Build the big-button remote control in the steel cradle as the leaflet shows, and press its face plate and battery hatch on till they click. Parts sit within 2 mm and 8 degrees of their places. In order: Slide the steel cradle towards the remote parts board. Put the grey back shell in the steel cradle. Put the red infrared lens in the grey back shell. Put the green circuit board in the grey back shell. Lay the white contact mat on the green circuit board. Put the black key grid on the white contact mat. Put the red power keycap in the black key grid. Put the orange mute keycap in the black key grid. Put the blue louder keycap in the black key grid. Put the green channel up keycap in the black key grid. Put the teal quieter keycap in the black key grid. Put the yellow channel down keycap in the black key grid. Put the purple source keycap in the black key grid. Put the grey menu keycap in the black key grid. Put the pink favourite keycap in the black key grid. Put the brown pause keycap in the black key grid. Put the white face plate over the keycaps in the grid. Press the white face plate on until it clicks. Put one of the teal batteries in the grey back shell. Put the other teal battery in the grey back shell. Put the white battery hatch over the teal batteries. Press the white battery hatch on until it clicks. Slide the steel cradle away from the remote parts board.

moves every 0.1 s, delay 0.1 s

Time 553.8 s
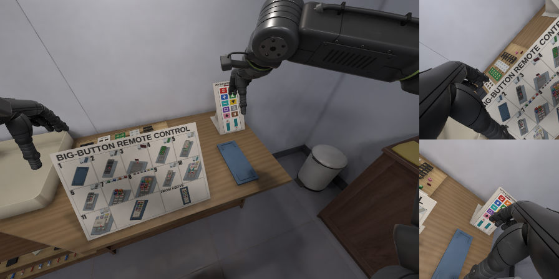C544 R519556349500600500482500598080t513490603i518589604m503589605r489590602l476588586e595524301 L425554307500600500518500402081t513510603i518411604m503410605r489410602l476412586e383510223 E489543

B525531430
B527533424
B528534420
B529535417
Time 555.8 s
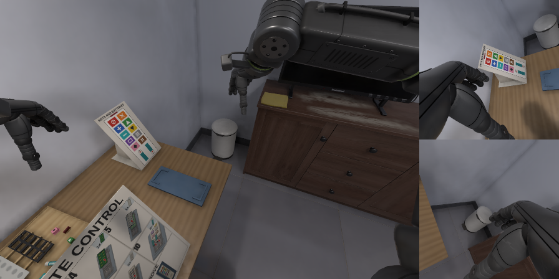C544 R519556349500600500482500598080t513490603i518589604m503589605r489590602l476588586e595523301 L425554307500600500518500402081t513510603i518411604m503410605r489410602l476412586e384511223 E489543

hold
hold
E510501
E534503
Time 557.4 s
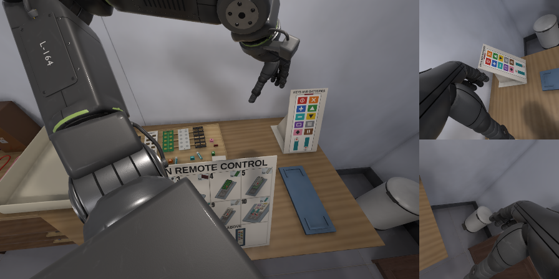C549 R615554269500600500579500561080t513490603i518589604m503589605r489590602l476588586e606522180 L534552334500600500421500439081t513510603i518411604m503410605r489410602l476412586e441509333 E552549

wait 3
Li500499500
Lt500505498i500494497m500497498r500499500
Lt500512494i500489494m500490495r500494497l500497498
Lt498516490i500484490m500484490r500488493l499492494
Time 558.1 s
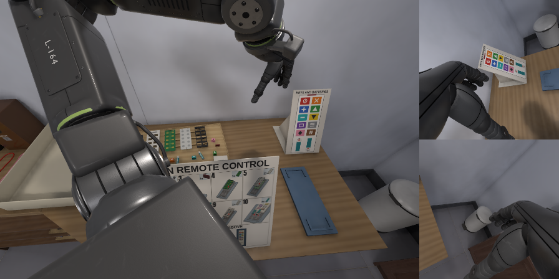C550 R615554268500600500580500560080t513490603i518589604m503589605r489590602l476588586e606522179 L535552333500600500420500440081t513513603i518409604m503409604r489409602l476412586e441509333 E553549

Lt500516488i500482487m500483489r500486491l498486488
Lm500489491r500486489l498486486
Lm500494494
Lt500502497r500494495
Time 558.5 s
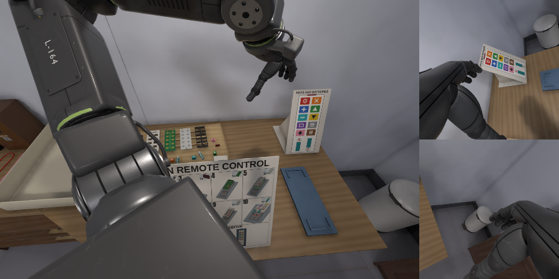C550 R615554268500600500580500560080t513490603i518589604m503589605r489590602l476588586e606522179 L535552333500600500420500440081t513530591i518392592m503391593r489393591l475399574e441509333 E553549

Lt500501499
Lm500499500l499497497
L498499502500499499500
L496499507499498498500l499498497
L493499515498496496500e489510501
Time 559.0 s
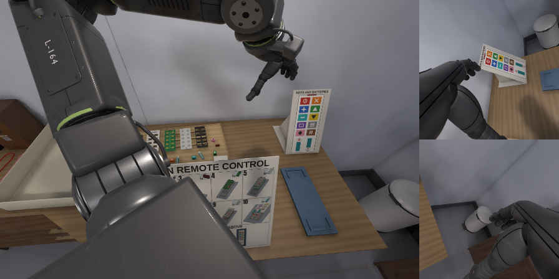C550 R615554268500600500580500560080t513490603i518589604m503589605r489590602l476588586e606522179 L535552334500600500420500439081t513531589i518390590m503389591r489389588l474396571e441509333 E553549

L490500523496494494500e484516501
L487502531494492492500e479522502
L484506537492491490500e476531504
L484511541491490489500e476539506
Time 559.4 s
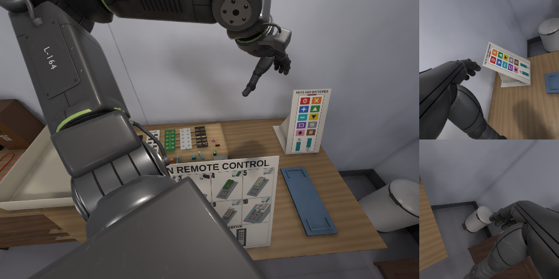C550 R615554268500600500580500560080t513490603i518589604m503589605r489590602l476588586e605522179 L533552340506600496424502435081t513531589i518390590m503389591r489389588l474395569e437513334 E553549

L485518542490491488500e477545507
L489526540488492487500e483554510
L496535536487494487500e488559512
L507544529486498487500e499564516
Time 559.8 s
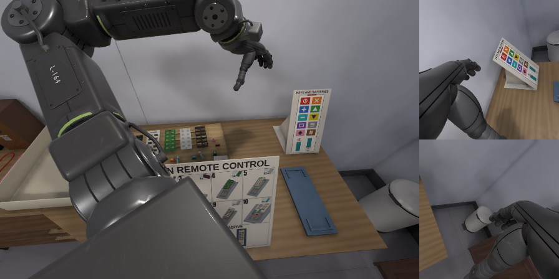C550 R615554268500600500580500560080t513490603i518589604m503589605r489590602l476588586e606522179 L529558354521596484432503427081t513531589i518390590m503389591r489389588l474395569e428532337 E553549

L520551519487502488500e511564520
Re500500501 L535555507488506490500e524564522
L549556493490510492500e537562524
L562554479492515495500e550554525
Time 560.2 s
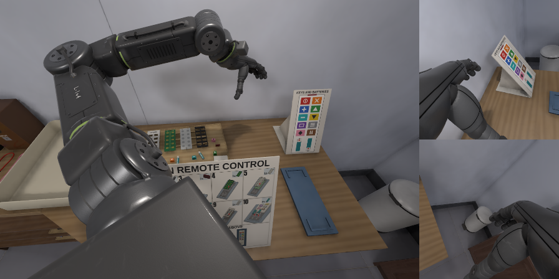C550 R615554268500600500580500560080t513490603i518589604m503589605r489590602l476588586e606521179 L534571360532590472431502427081t513531589i518390590m503389591r489389588l474395569e431546341 E553549

L572551466496519497500e562542525
L576546456501522499500e570528523
L576540449506524501500e574515520
L571535446511525503500e577503516
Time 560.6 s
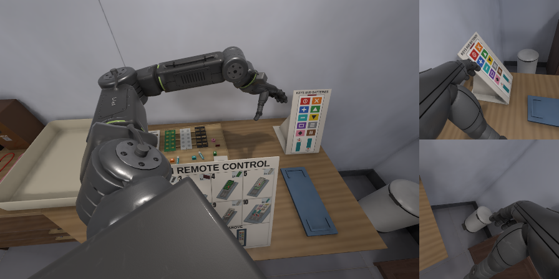C550 R615554268500600500580500560080t513490603i518589604m503589605r489590602l476588586e606521178 L556589350528587459418500443081t513531589i518390590m503389591r489389588l474395569e453563350 E553549

L563530447515525504500e575489512
L554526452519524505500e572481507
L544523459521523506500e565473503
L535519469522520506500e559469499
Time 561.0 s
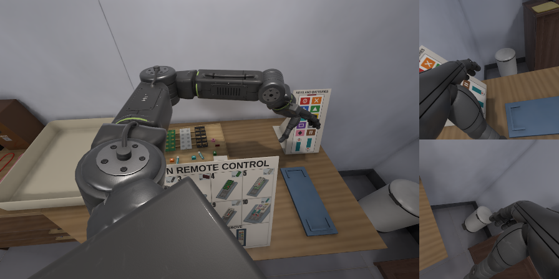C550 R615554268500600500580500560080t513490603i518589604m503589605r489590602l476588586e605521178 L573598336516592465407502464081t513531589i518390590m503389591r489389588l474395569e469561353 E553549

L527516478522518506500e550468497
L521512487521515505500e541468494
L515509494519512505500e535472493
L510506498516509504500e527476493
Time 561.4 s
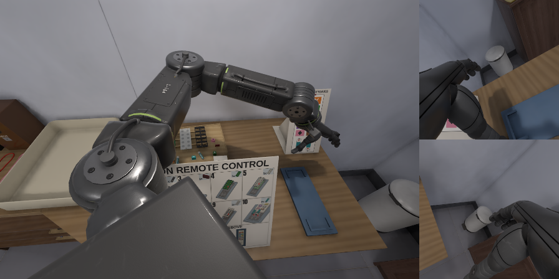C550 R615554268500600500580500560080t513490603i518589604m503589605r489590602l476588586e605521179 L583604329504599484401502484081t513531589i518390590m503389591r489389588l474395569e486551352 E553549

L506503500512506503500e517482495
L503501500e512489496
L501500500
hold
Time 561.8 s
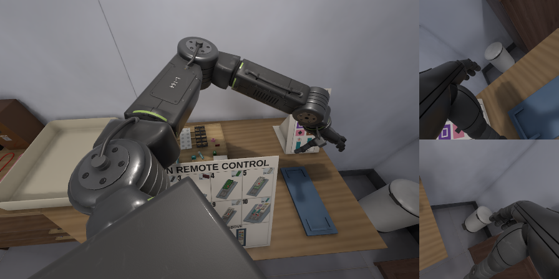C550 R615554268500600500580500560080t513490603i518589604m503589605r489590602l476588586e605521179 L586605329500600499400500493081t513531589i518390590m503389591r489389588l474395569e492545350 E553549

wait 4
L499499499
hold
L498499499
hold
hold
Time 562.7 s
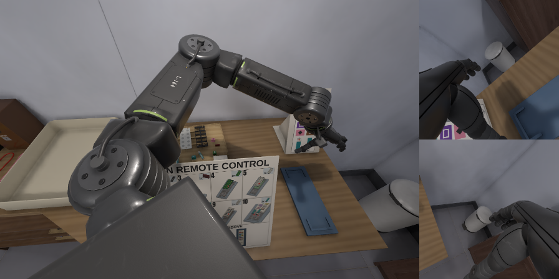C550 R615553268500600500580500560080t513490603i518589604m503589605r489590602l476588586e605521179 L586605329500600500400500493081t513531589i518390590m503389591r489389588l474395569e493544350 E553549

L499499499
hold
Lt500498502i500503503m500503502r500503502l501501502
L499506499t500496504i500506505m500505504r500506504l501503504
L499515499t500496504i500506505m500505504
L499529499t500497503i500505504m500505504r500505504l501503504
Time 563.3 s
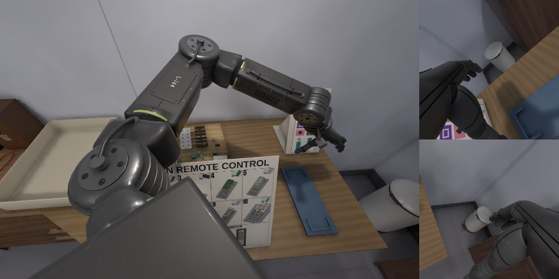C550 R615553268500600500580500560080t513490603i518589604m503589605r489590602l476588586e605521179 L586607329500600500400500493081t513528592i518395594m503393594r489394591l475397573e493545350 E553549

L500541499501500499500t500498502i500503502m500504503l501503503
L500550499t500498501l501503503
L500554499t500498501
L499555498t500500499i500501500e512529495
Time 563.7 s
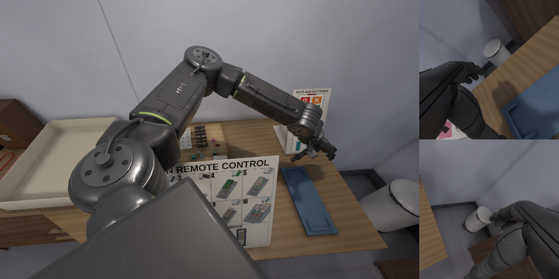C550 R615553268500600500580500560080t513490603i518589604m503589605r489590602l476588586e605521179 L586618329500600500400500493081t513526594i518398596m503397597r489397594l476400576e494550350 E553549

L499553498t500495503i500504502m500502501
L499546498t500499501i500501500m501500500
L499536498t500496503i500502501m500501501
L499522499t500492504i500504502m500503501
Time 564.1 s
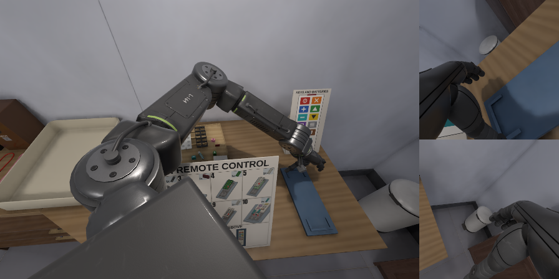C550 R615554268500600500580500560080t513490603i518589604m503589605r489590602l476588586e605521178 L586635329500600500400500493081t513523596i518400597m504398598r489397594l476401576e497559349 E553549

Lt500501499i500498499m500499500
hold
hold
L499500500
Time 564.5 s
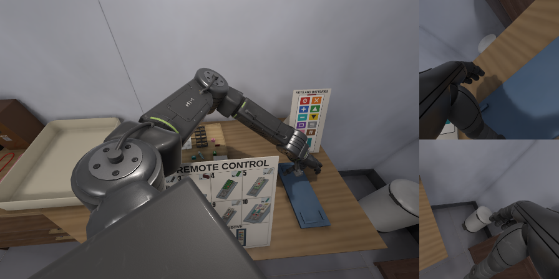C550 R615554268500600500580500560080t513490603i518589604m503589605r489590602l476588586e605521178 L586639329500600500400500493081t513522596i518399597m504397598r489397594l476401576e498562348 E553549

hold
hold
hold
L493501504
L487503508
